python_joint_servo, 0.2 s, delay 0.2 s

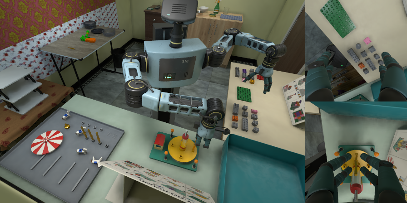R joints 95 6 -94 78 97 -88 98, 464 42 923, -2 0 -100, 90 -44 -2, 19, tips 19 -18 131, 19 18 131, -19 18 131, -19 -18 131. L joints 85 142 -75 131 -79 96 14, 169 506 977, 0 -1 -100, 92 39 0, 112, tips 19 66 131, 19 -66 131, -19 -66 131, -19 66 131. Torso joints 647. Base. Camera 838 -254 1575, -72 12 -69, 16 99 1
right.servo_j([1.656, 0.111, -1.648, 1.365, 1.687, -1.529, 1.706])
right.gripper.move(0.019)
right.move_thumb(0.019, -0.018, 0.131)
right.move_index(0.019, 0.018, 0.131)
right.move_middle(-0.019, 0.018, 0.131)
right.move_ring(-0.019, -0.018, 0.131)
left.servo_j([1.481, 2.472, -1.310, 2.285, -1.375, 1.674, 0.237])
left.gripper.move(0.112)
left.move_thumb(0.019, 0.066, 0.131)
left.move_index(0.019, -0.066, 0.131)
left.move_middle(-0.019, -0.066, 0.131)
left.move_ring(-0.019, 0.066, 0.131)
torso.move(0.647)
base.move(0.000, 0.000, 0.000)

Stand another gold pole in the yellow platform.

right.servo_j([1.676, 0.110, -1.631, 1.359, 1.703, -1.552, 1.702])
right.gripper.move(0.020)
right.move_middle(-0.019, 0.018, 0.132)
right.move_ring(-0.019, -0.018, 0.132)
